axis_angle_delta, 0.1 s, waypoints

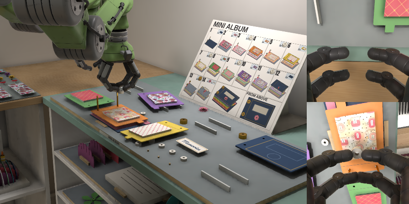R 405 112 900, 0 0 -100, -99 15 0, 10, tips 18 -13 131, 18 12 131, -18 5 131, -18 -6 131. L 485 422 888, 0 0 -100, -100 1 0, 23, tips 18 20 131, 18 -19 131, -18 -19 131, -18 20 131. Base. Camera -225 -936 1277, 55 77 -32, 81 -58 1

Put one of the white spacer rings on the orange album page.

right position: -2.0 5.1 0.1; rotation: 0.42 -0.16 0.89 0.9; gripper: 0.0; thumb: 0.0 0.5 -0.3; index: 0.0 -0.7 -0.4; middle: 0.0 -0.7 -0.4; ring: 0.0 0.6 -0.4
left position: 0.0 0.0 0.0; rotation: 0.65 -0.43 -0.63 0.2; thumb: 0.0 0.0 0.0; index: 0.0 0.0 0.0; middle: 0.0 0.0 0.0; ring: 0.0 0.0 0.0
base: 0.0 0.0 0.0
